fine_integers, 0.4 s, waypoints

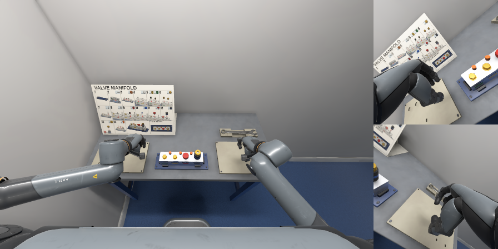R 433 -269 147, -1 0 -100, 100 1 -1, 16, tips 17 24 107, 26 69 109, 6 44 75, -13 40 66. L 444 222 154, 1 0 -100, -100 4 -1, 29, tips 17 -24 124, 25 -69 125, 6 -70 124, -13 -40 67. Base. Head 0 52. Camera 126 1 751, 62 0 -78, 0 -100 0
43324,-26939,14742,-22061,-22231,109,1557,1707,2398,10749,2593,6854,10911,560,4355,7470,-1311,4020,6622,44353,22168,15380,-21770,22590,-161,2865,1697,-2402,12368,2550,-6882,12494,560,-6951,12449,-1309,-4005,6657,0,0,0,2,9000

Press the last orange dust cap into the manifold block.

43324,-27024,14753,-22103,-22313,76,1610,1710,2297,10757,2608,6856,10907,560,4361,7394,-1326,4018,6632,43699,28738,15368,-22191,22109,-83,2951,1692,-2343,12338,2564,-6847,12499,560,-6957,12446,-1329,-4046,6611,-4,1,5,18,8995
